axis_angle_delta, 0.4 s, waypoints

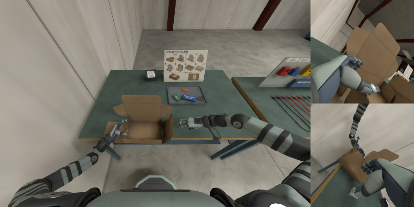R 419 -180 980, 18 36 -92, 4 93 37, 65, tips 13 2 104, 18 79 105, 3 79 106, -11 80 102. L 441 177 947, 13 -99 5, -95 -14 -27, 73, tips 18 3 105, 18 -84 105, 3 -83 105, -11 -84 102. Base. Head 0 50. Camera 128 -1 1556, 64 0 -77, 0 -100 0

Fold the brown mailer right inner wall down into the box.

right position: 0.5 2.5 -0.2; rotation: -0.12 -0.29 0.95 3.0; gripper: 6.0; thumb: 0.0 0.2 0.0; index: 0.0 -0.4 0.0; middle: 0.0 -0.3 0.0; ring: 0.0 -0.4 0.0
left position: -0.1 0.0 -0.9; rotation: -0.46 0.88 -0.09 0.9; gripper: 7.8; thumb: -0.9 0.5 -0.1; index: 0.0 0.0 0.0; middle: 0.0 0.0 0.0; ring: -0.5 0.0 0.0
base: 0.0 0.0 0.0
head: -0.1 -0.1
